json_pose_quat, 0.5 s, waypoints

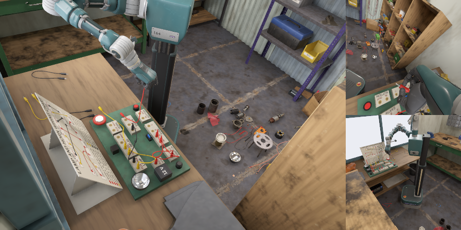R 378 4 1015, -7 -2 -100, 0 100 -2, 0, tips 19 35 106, 19 56 108, 7 45 63, -10 43 56, -22 42 51. Base. Camera 1211 182 1791, -67 -3 -74, -19 97 14
{"arm": {"position": [0.378, 0.004, 1.015], "rotation": [0.036, 0.001, -0.999, 0.008], "gripper": 0.000, "thumb": [0.019, 0.035, 0.106], "index": [0.019, 0.056, 0.108], "middle": [0.007, 0.045, 0.063], "ring": [-0.010, 0.043, 0.056], "little": [-0.022, 0.042, 0.051]}, "base": [0.000, 0.000, 0.000]}

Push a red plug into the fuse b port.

{"arm": {"position": [0.417, 0.040, 0.947], "rotation": [-0.266, -0.037, -0.963, 0.013], "thumb": [0.020, 0.045, 0.101], "index": [0.021, 0.046, 0.102], "middle": [0.007, 0.045, 0.062], "ring": [-0.011, 0.043, 0.056], "little": [-0.021, 0.041, 0.052]}}
